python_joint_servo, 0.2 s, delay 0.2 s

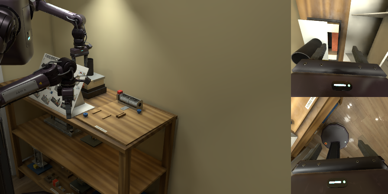R joints -22 8 -24 133 -5 -109 30, 288 -107 188, 0 0 -100, 0 -100 0, 110. L joints 54 94 -72 113 -73 -5 58, 336 448 214, 0 0 -100, -77 -63 0, 78. Torso joints 930. Base. Camera 361 -1263 776, 21 89 -41, 98 -21 6
right.servo_j([-0.384, 0.146, -0.421, 2.314, -0.092, -1.907, 0.530])
right.gripper.move(0.110)
left.servo_j([0.940, 1.633, -1.254, 1.965, -1.267, -0.090, 1.012])
left.gripper.move(0.078)
torso.move(0.930)
base.move(0.000, 0.000, 0.000)

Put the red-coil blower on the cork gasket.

right.servo_j([-0.384, 0.145, -0.422, 2.319, -0.092, -1.913, 0.531])
left.servo_j([1.014, 1.305, -1.309, 1.709, -1.312, -0.183, 1.048])
torso.move(0.928)
